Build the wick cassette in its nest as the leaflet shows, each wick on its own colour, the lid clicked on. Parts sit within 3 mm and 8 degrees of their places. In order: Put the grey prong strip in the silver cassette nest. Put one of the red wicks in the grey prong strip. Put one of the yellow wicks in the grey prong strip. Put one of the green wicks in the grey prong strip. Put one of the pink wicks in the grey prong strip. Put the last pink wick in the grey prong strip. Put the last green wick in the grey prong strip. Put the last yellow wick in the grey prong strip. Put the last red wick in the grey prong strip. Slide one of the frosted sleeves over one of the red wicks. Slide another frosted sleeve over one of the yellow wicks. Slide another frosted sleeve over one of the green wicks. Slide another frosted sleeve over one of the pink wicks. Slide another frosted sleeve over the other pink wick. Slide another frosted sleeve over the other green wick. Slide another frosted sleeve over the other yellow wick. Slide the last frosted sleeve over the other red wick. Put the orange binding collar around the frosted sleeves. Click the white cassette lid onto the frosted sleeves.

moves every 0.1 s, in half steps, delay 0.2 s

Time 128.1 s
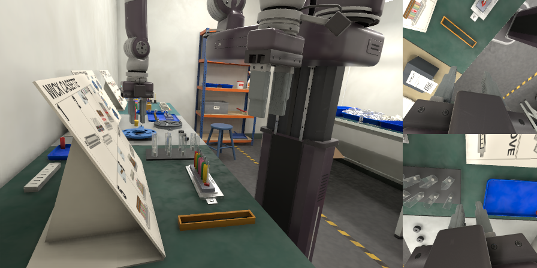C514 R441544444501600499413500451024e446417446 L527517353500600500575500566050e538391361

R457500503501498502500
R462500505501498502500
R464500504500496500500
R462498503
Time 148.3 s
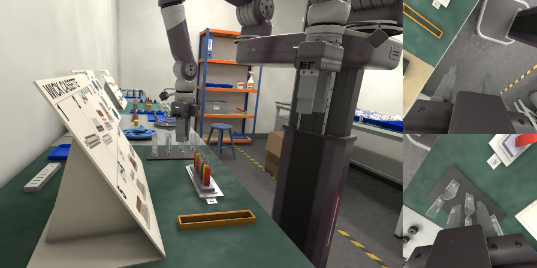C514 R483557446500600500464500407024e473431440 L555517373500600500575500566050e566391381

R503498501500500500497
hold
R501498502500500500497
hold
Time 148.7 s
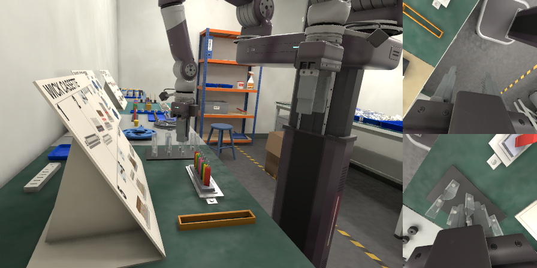C514 R483557446501600500464500407019e474431440 L555517373500600500575500566050e566391381

R500498500498500501497
hold
hold
R503500501
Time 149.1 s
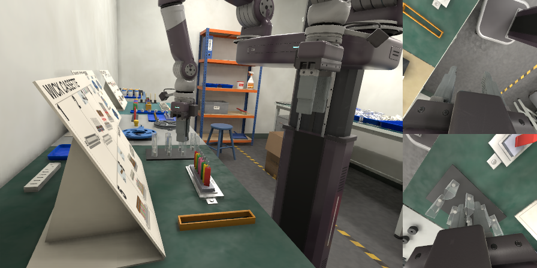C514 R483557446500600499464499407018e473431440 L555517373500600500575500566050e566391381

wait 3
R500490500
R500476500
R501454502500504500500
R504436503500508500500
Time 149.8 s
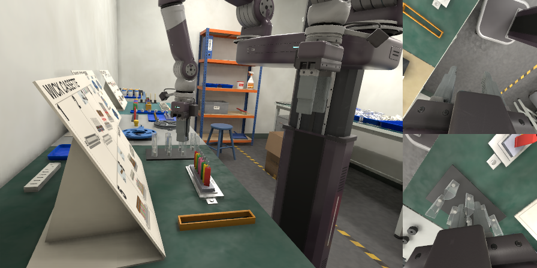C514 R483556445500600499464499407018e474429440 L555517373500600500575500566050e566391381

R506420495502514499500
R509416482502522499500
R518434455500530500500
R526460430500536500500
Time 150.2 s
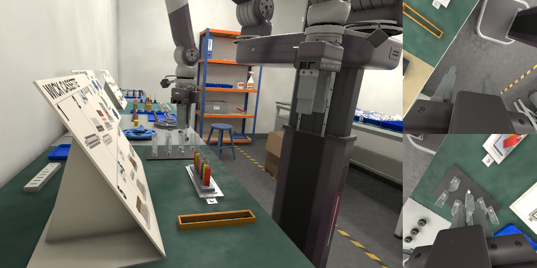C514 R484542445500600500457500410018e479413441 L555517373500600500575500566050e566391381

R529480413500540500500
R531492407499540498500
R532496406499540498500
R533496408500540500500
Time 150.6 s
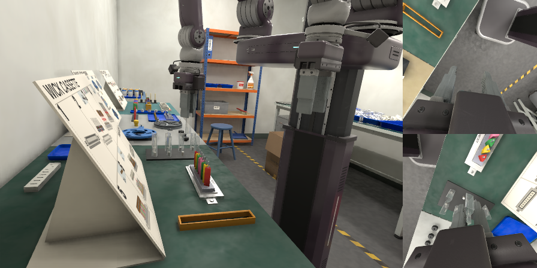C514 R489534430499600500435499424018e492407429 L555517373500600500575500566050e566391381

R531498409500540500500
R531498409500540500500
R531496407500540500500
R531496409498540501500
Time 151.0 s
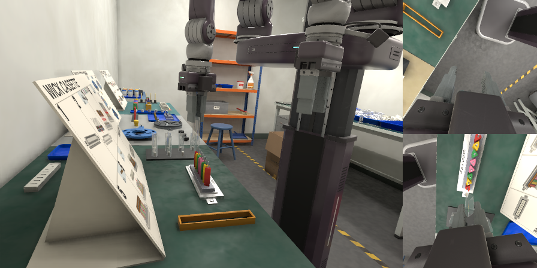C514 R496534410500600500416500446018e503408419 L555517373500600500575500566050e566391381

R531500418497534499500
R527502427497526499500
R519506444497516499500
R512510461497508499500
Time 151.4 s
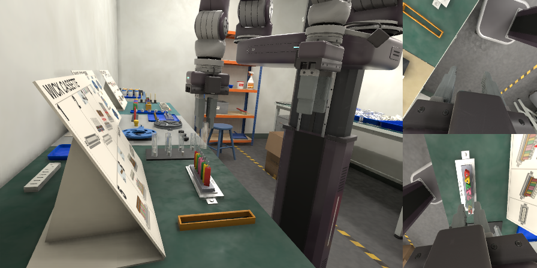C514 R502534392500600500405500470018e512411413 L555517373500600500575500566050e566391381

R506512481
R503510496500502500500
R501506502
hold
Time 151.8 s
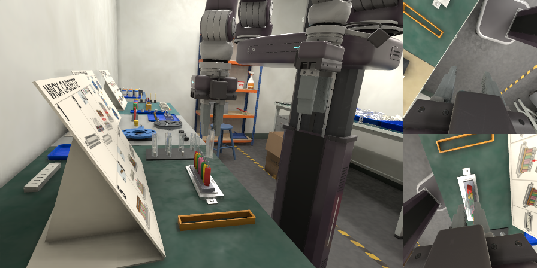C514 R504536385500600500403500475018e514415410 L555517373500600500575500566050e566391381

hold
R501498502
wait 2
R500498504
hold
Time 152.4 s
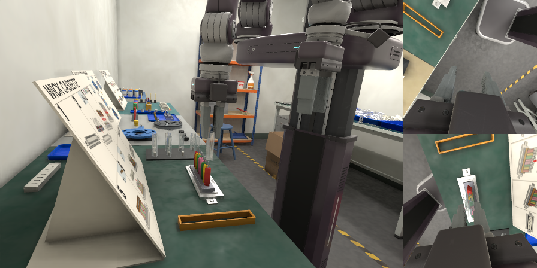C514 R504537384500600500403500476018e514415410 L555517373500600500575500566050e566391381

hold
hold
R499504503
R498510501
R500510500
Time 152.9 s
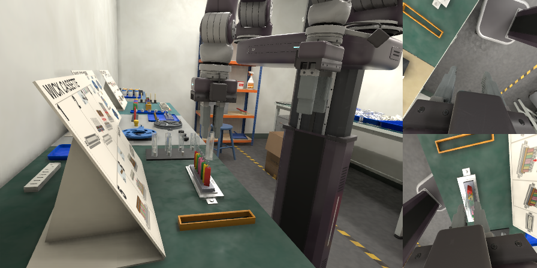C514 R504537385500600500403500476018e513415410 L555517373500600500575500566050e566391381

R500510500
R501510502
R501508502
R501508502
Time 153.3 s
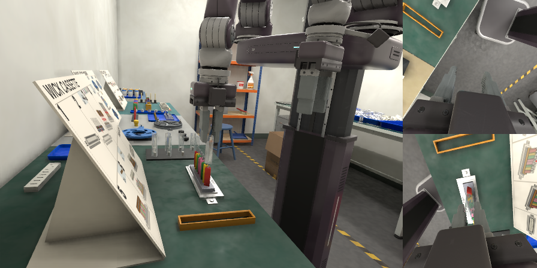C514 R504540384500600500403500476018e513418409 L555517373500600500575500566050e566391381

R501508502
hold
hold
hold
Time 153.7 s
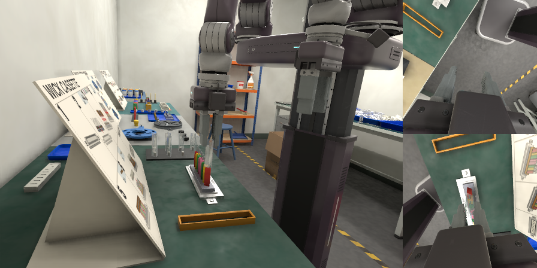C514 R504541384500600500403500476018e513419409 L555517373500600500575500566050e566391381

R500500500
hold
hold
R501502502
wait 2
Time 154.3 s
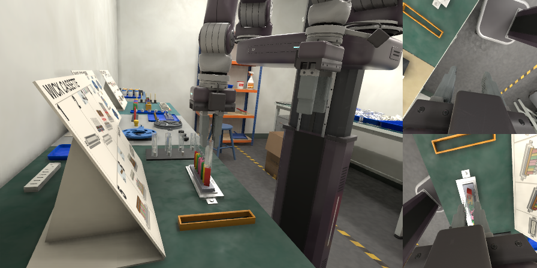C514 R504542384500600500403500476018e513420409 L555517373500600500575500566050e566391381

hold
R501500502
R501504502
R501504502
R501502502
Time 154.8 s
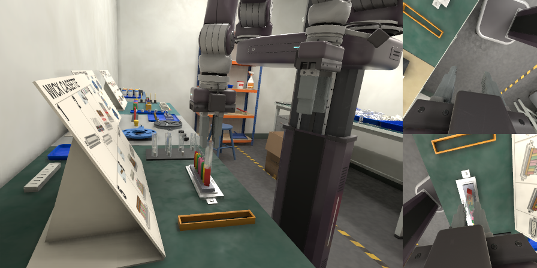C514 R504542384500600500403500476018e513421409 L555517373500600500575500566050e566391381

R501502502
R501504502
R501504502
R502504504
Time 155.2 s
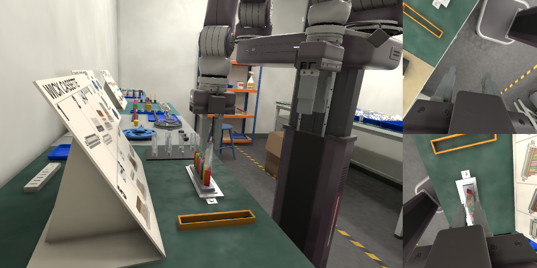C514 R504544384500600500403500476018e513422408 L555517373500600500575500566050e566391381

hold
hold
hold
R501506502
